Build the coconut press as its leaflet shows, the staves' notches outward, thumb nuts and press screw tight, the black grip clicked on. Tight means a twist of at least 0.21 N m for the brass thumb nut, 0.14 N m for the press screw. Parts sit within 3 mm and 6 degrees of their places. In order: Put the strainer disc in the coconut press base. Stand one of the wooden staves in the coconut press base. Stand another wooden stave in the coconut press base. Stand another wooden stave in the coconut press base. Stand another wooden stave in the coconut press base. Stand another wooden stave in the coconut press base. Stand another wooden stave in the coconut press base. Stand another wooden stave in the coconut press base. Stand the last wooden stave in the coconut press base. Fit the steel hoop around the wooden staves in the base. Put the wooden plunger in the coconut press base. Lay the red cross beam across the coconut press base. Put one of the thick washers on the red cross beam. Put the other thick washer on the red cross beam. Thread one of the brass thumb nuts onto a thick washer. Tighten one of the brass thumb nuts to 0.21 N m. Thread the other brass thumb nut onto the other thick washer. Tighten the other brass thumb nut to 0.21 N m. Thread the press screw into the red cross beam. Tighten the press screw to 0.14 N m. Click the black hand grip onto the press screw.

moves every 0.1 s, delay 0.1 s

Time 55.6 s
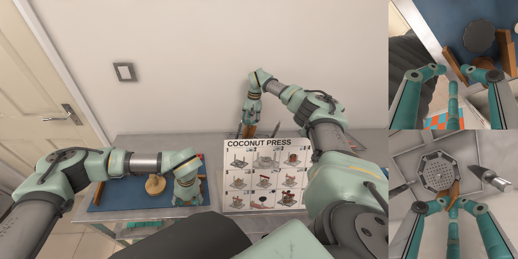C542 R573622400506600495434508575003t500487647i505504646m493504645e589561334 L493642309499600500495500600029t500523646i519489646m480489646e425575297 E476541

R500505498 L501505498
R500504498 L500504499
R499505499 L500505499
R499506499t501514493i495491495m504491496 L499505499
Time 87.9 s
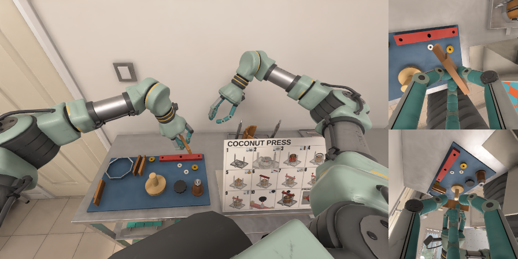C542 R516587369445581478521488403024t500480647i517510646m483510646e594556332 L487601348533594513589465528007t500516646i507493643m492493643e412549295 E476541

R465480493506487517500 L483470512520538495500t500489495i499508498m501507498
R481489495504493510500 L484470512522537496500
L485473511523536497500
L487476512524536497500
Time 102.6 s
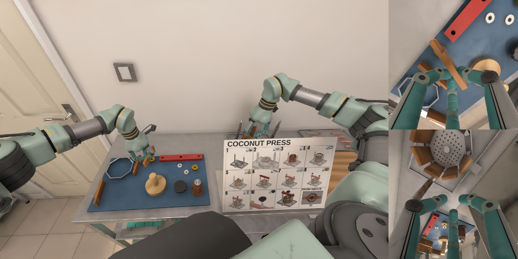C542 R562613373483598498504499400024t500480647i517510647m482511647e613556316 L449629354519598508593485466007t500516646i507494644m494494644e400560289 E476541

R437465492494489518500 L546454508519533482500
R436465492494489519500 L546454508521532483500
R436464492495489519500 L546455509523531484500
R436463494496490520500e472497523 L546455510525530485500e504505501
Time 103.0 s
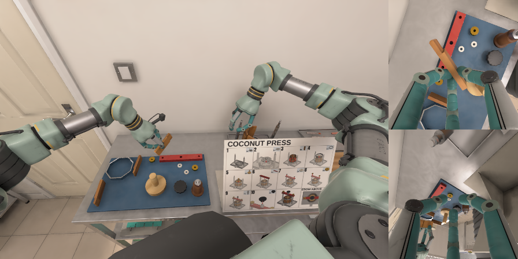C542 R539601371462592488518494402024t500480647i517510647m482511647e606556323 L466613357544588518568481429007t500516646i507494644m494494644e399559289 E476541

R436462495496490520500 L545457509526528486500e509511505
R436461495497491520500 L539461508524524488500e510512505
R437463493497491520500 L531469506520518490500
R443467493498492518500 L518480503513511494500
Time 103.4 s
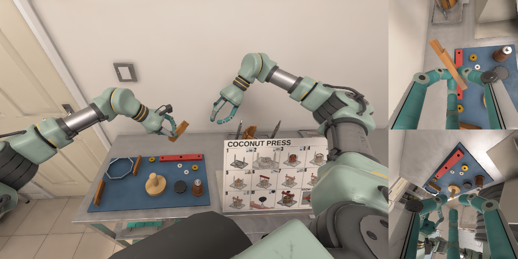C542 R514586369442578478532497405024t500480647i517510647m482511647e596555330 L482598361564572525539497408007t500516646i507494644m494494644e401563290 E476541

R454473494498493515500
R471482495499496510500 L502496498
hold
hold
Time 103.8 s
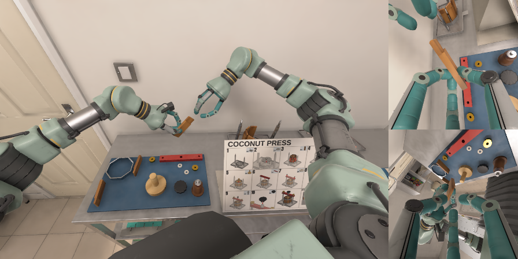C542 R504580368435571474537500407024t500480647i517510647m482511647e590557334 L483597361566571526537500407007t500516646i507494644m494494644e402563290 E476541

hold
L500499498
hold
hold
hold
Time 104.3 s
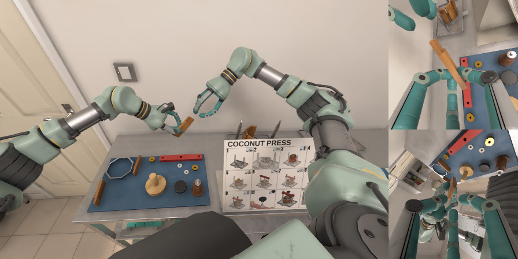C542 R504580368434571474537500407024t500480647i517510647m482511647e590557334 L483597361566571526537500407007t500516646i507494644m494494644e402563290 E476541

R499500498
hold
hold
hold
R492506495502497503500
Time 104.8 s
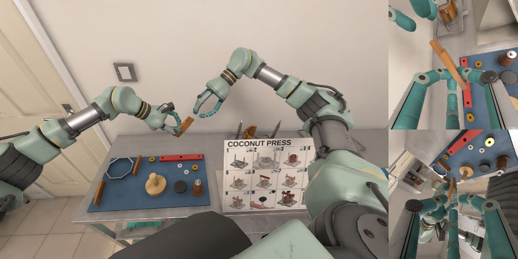C542 R504581368434571474537500407024t500480647i517510647m482511647e590557334 L483597361566571526537500407007t500516646i507494644m494494644e402563290 E476541

R485514493504494506500
R480520491504493506500
R481519492503495504500
R487512493
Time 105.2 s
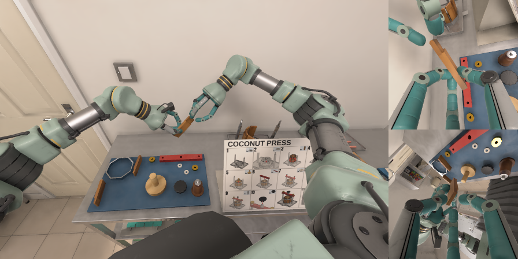C542 R498587366432568472543506410024t500480647i517510647m482511647e589561334 L483597361566571526537500407007t500516646i507494644m494494644e402563290 E476541

hold
hold
R500498498
hold
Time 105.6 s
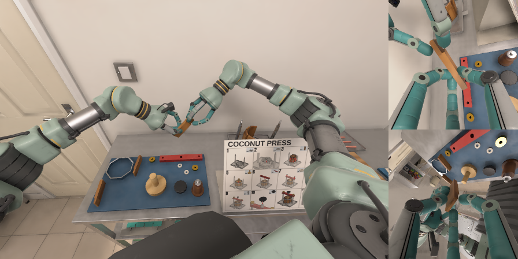C542 R497588365432568472543506410024t500480647i517510647m482511647e588562335 L483597361566571526537500407007t500516646i507494644m494494644e402563290 E476541

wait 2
Rt500506500i495497500m504497500
hold
Rt500506500i495497500m504497500
Rt500506500i495497500m505497500
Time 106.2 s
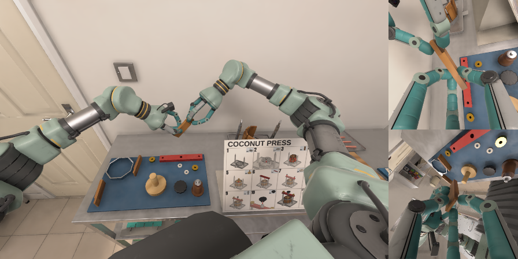C542 R497588365432568472543506410015t500485647i513508647m485508647e588562335 L483597361566571526537500407007t500516646i507494644m494494644e402563290 E476541

Rt500504500i495497500
Rt500500499i499500499m505497499
Rm505496499
Ri501500499m505497499
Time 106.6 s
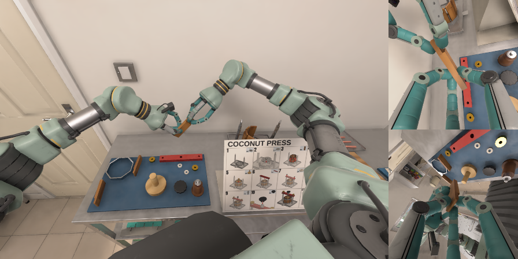C542 R497588365432568472543506410010t500486647i510507647m490506647e588562335 L483597361566571526537500407007t500516646i507494644m494494644e402563290 E476541

Rm505497500
Rm505497499
Rt500503499i498498499m503497498
Rt500507497i493496496m506495495
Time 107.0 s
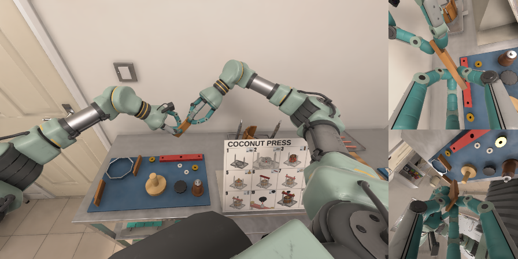C542 R497588365432568472543506410007t500485647i511507646m494505647e588562335 L483597361566571526537500407007t500516646i507494644m494494644e402563290 E476541

Rt500511495i489493494m510493492 Lt500495498i497503498m503503498
Ri490494494m510492492 L499498498t500499500i499500500m500500501
Rt500511495 Lt500501500i501499500m499499500
Rm509492494 Lt500503500i503499500m497499500
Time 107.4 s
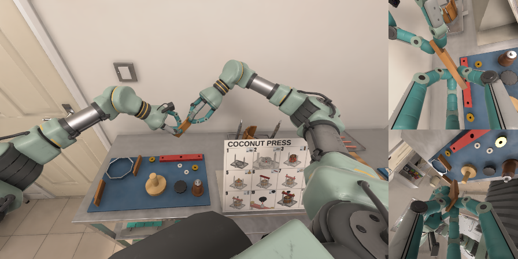C542 R497588365432568472543506410003t500486647i508505645m496505645e588562335 L483597361566571526537500407009t500517647i507493644m493493645e402563290 E476541

R505494500 L493493497t500504499i504499499m496498499
R513486504t500510495i491494495 L484486494499499500500t500506500i507497501m492496501
R529483507503499497500 L470491492493493503500t500504500i508497502m491497502
R546488508507498492500 L458510493483485508500i507497502m492498502
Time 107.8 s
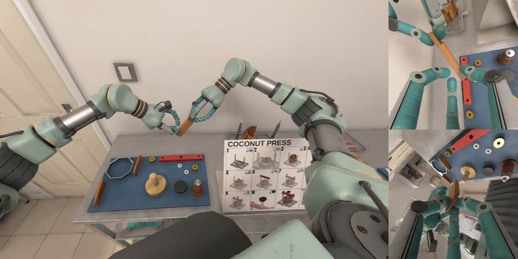C542 R501585367433568472544507410003t500487647i507505645m496505646e590560334 L478594360565572526539498408022t500523647i514490645m486490645e399561288 E476541

R560496507510497488500 L450530495476477512500t500499500i505498502
R567502507511496485500 L448542498473472514500t500499500i503499501m497499501
R568504507511496485500 L448545499473469516500i502500501
R568504506511495484500 L447546501475467517500
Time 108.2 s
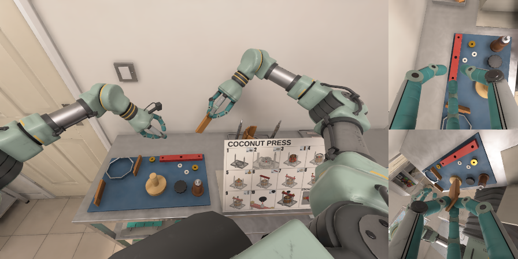C542 R524586370445581479548510413003t500487647i507505645m496505646e599554329 L460607360545587518566481427028t500523647i519489646m481489646e398557288 E476541

R568504506511495484500 L447544501478466518500i501500500m499500500
R569504506510495484500 L447543499480465519500
R569504506510495484500 L448542498483465520500
R569503507510495484500 L448543498485465521500
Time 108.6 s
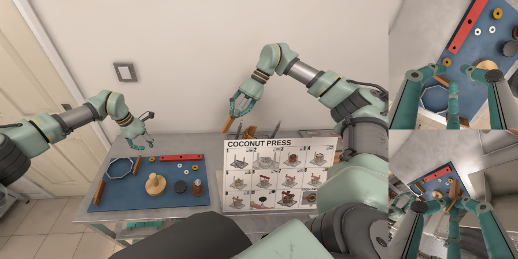C542 R548588373462592487555511417003t500487647i507505645m496505646e607550322 L441623360519598508593485466029t500523647i519489646m480489646e402556291 E476541

R568503508510494484500 L456542498489470518500
R567504508509494483500 L470539498493480513500
R567505507509494483500 L484529498497490507500
R567506506509495483500 L494516498
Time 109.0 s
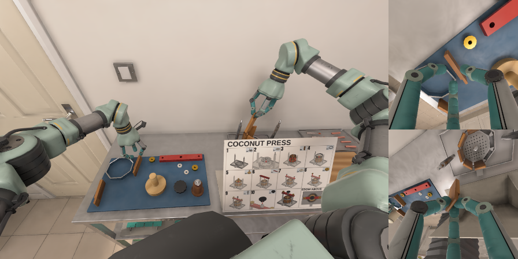C542 R573590376481598496563509423003t500487647i507505645m496505646e613548316 L428638360501600500600499495029t500523647i520489646m480489646e409561294 E476541

R559516504508495485500
R543534503506496488500 L500500498
R525551502
R511562501502499496500
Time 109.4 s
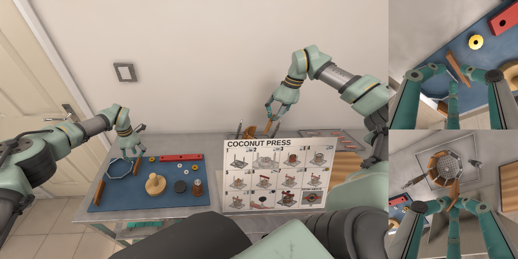C542 R590601378496600503568505427003t500487647i507505645m496505646e618551311 L428639361500600500600500495029t500523647i520489646m480489646e409563294 E476541

R503560499
R499551498
R498534497
R498516497
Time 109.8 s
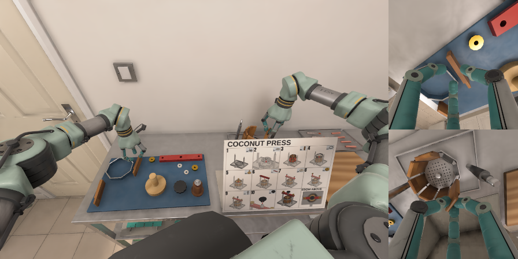C542 R591620378498600503568504427003t500487647i507505645m496505646e618556310 L428639360500600500600500495029t500523647i520489646m480489646e409563294 E476541

hold
R499499498
hold
hold
R500499498499500501500 L500500498
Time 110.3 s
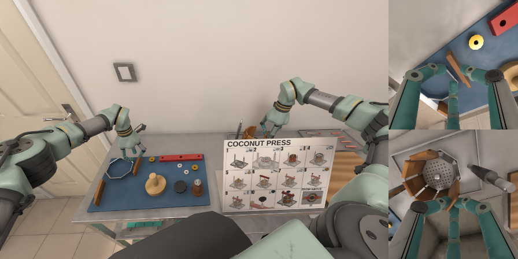C542 R591621378497600504568504427003t500487647i507505645m496505646e618556310 L428639361500600500600500495029t500523647i520489646m480489646e409562294 E476541

R500501498498501503500 L499501497500499500500
R500503498497501504500 L499503497
R501505498 L499504497
R500505498 L499505497
